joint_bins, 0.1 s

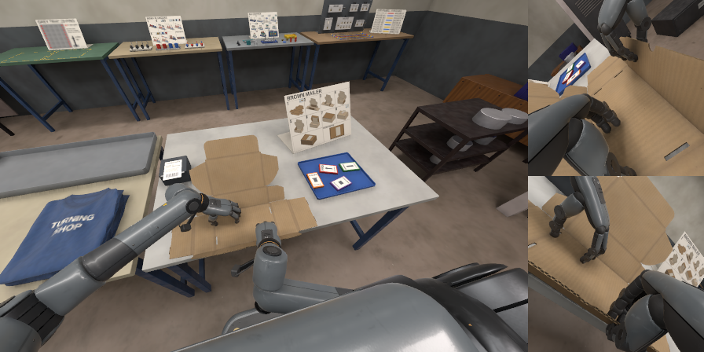R joints -5 33 -65 126 -35 -88 73, 352 -82 847, 10 -13 -99, 98 -14 12, 1, tips 16 36 121, 24 52 123, 6 55 123, -14 58 120. L joints 30 43 -52 105 72 -57 -42, 477 47 819, 3 -1 -100, 0 100 -1, 64, tips 18 -8 124, 27 -88 125, 6 -89 125, -16 -89 121. Torso joints 707. Base. Head -14 49. Camera 125 -19 1459, 64 -16 -75, -25 -97 0

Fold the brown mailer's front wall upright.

132 123 145 131 165 124 111 0 128 128 128 128 127 128 128 127 128 128 128 128 128 127 128 126 129 128 127 174 127 129 128 128 128 128 128 128 128 128 128 128 128 128 128 128 128 128
